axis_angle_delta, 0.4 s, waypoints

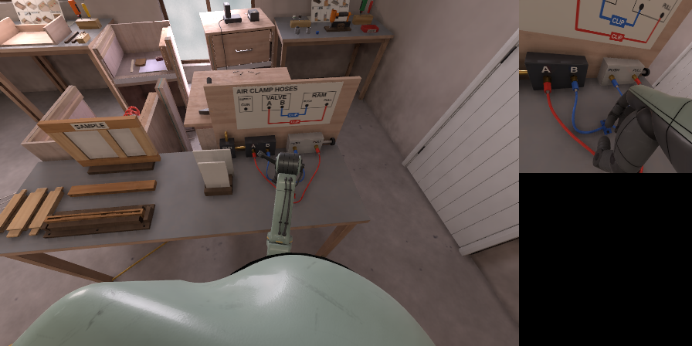R 591 208 880, -9 26 -96, 98 -13 -12, 8, tips 22 37 129, 23 76 131, 8 52 90, -14 49 80. Base. Head 28 53. Camera 95 35 1601, 53 28 -80, 47 -88 0

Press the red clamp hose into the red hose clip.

position: -1.9 -8.0 -2.1; rotation: -0.03 -0.22 0.97 24.6; gripper: 0.8; thumb: 0.0 -0.1 0.0; index: 0.0 0.1 0.0; middle: 0.0 0.0 0.0; ring: 0.0 0.0 0.0
base: 0.0 0.0 0.0
